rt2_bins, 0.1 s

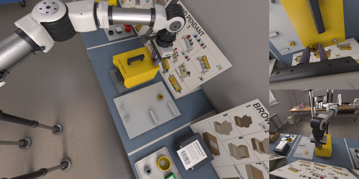R 897 71 155, 0 0 -100, 8 100 0, 28. Base. Camera 586 -208 652, 28 32 -91, 90 -41 14

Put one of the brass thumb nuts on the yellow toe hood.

0 128 128 128 128 128 128 159 128 128 128
